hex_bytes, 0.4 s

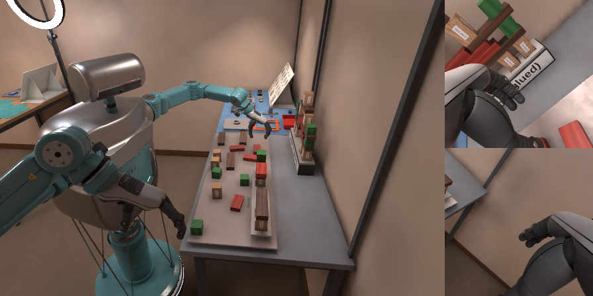R -152 396 358, 1 100 0, 100 -1 -8, 96, tips 15 -12 123, 21 106 124, 4 106 125. L 166 597 1122, 0 100 -1, -99 0 11, 53, tips 15 -13 124, 22 -81 126, 5 -81 125. Base. Camera 729, -1 51 86, 100 3 0

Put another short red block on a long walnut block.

8008008008008008000008008008008008008008008008005158159A9800800800705800800800800800800800800800800800800
